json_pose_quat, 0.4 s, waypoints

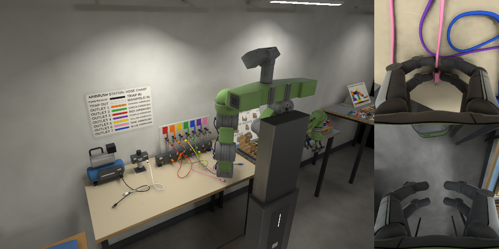R 16 -512 195, 0 0 -100, 100 -8 0, 25, tips 18 -21 131, 18 21 130, -18 21 131, -18 -21 131. L 322 14 0, 5 4 -100, 61 -79 0, 10, tips 18 14 131, 18 -12 131, -18 -14 131, -18 14 131. Base. Camera -768 885 982, 81 -43 -39, -48 -88 -3
{"right": {"position": [0.016, -0.512, 0.195], "rotation": [0.001, -0.734, -0.679, -0.001], "gripper": 0.025, "thumb": [0.018, -0.021, 0.131], "index": [0.018, 0.021, 0.130], "middle": [-0.018, 0.021, 0.131], "ring": [-0.018, -0.021, 0.131]}, "left": {"position": [0.322, 0.014, 0.000], "rotation": [0.009, -0.946, -0.322, -0.030], "gripper": 0.010, "thumb": [0.018, 0.014, 0.131], "index": [0.018, -0.012, 0.131], "middle": [-0.018, -0.014, 0.131], "ring": [-0.018, 0.014, 0.131]}, "base": [0.000, 0.000, 0.000]}

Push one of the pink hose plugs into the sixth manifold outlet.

{"right": {"position": [0.016, -0.511, 0.195], "rotation": [0.000, -0.734, -0.679, 0.000], "gripper": 0.026, "index": [0.018, 0.021, 0.131], "middle": [-0.018, 0.021, 0.130]}, "left": {"position": [0.321, 0.013, 0.000], "rotation": [0.008, -0.946, -0.323, -0.031], "gripper": 0.000, "thumb": [0.018, 0.008, 0.131], "index": [0.018, -0.004, 0.131], "middle": [-0.018, -0.015, 0.130], "ring": [-0.018, 0.015, 0.130]}}
